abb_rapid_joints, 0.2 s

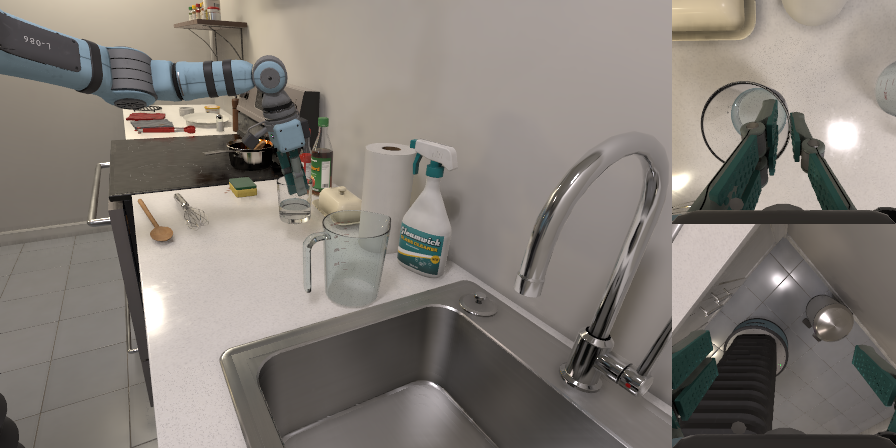R joints 70 0 45 0 -115 0, 553 -211 216, 0 0 -100, 0 -100 0, 120. L joints 17 70 62 59 -82 16, 341 661 149, 18 19 -97, 67 -74 -3, 11. Torso joints 488. Camera 643 -69 420, -26 87 -41, 95 30 5
T_ROB_R: MoveAbsJ [69.8,0.0,45.2,-0.1,-115.1,-0.1], vmax, fine, tool0;
T_ROB_R: g_MoveTo 120.0;
T_ROB_L: MoveAbsJ [17.2,69.9,62.1,59.0,-82.0,15.6], vmax, fine, tool0;
T_ROB_L: g_MoveTo 11.3;
Set_torso [488.0];

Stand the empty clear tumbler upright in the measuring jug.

T_ROB_R: MoveAbsJ [69.7,0.1,45.4,0.0,-115.1,-0.1], vmax, fine, tool0;
T_ROB_L: MoveAbsJ [18.3,74.1,67.3,65.4,-85.5,16.3], vmax, fine, tool0;
T_ROB_L: g_MoveTo 0.0;
